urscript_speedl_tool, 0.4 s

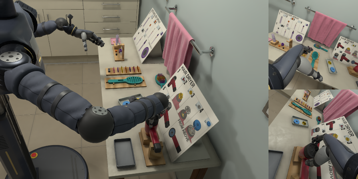R 130 754 721, 0 100 -1, 18 1 98, 70, tips 16 3 125, 24 89 126, 6 88 126, -10 43 57, -22 41 51. L -192 657 1183, 55 58 -61, -74 0 -67, 96, tips 15 12 123, 21 -106 124, 4 -106 125, -13 -107 122, -28 -104 102. Base. Camera 909, 4 63 77, 100 -6 0

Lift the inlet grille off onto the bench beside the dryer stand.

speedl(in_tool([0.002, 0.000, 0.000, 0.01, 0.01, 1.04]), a=5) # right
rq_move(67) # right
set_thumb([-0.002, 0.008, 0.000]) # right
set_index([0.000, -0.003, 0.000]) # right
set_middle([0.003, -0.003, 0.000]) # right
set_ring([0.000, -0.004, 0.015]) # right
set_little([0.001, -0.002, 0.012]) # right
speedl(in_tool([0.000, 0.000, 0.000, 0.00, 0.00, 0.00]), a=5) # left
rq_move(0) # left
set_thumb([0.000, 0.000, 0.000]) # left
set_index([0.000, 0.000, 0.000]) # left
set_middle([0.000, 0.000, 0.000]) # left
set_ring([0.000, 0.000, 0.000]) # left
set_little([0.000, 0.000, 0.000]) # left
set_base([0.000, 0.000, 0.000])
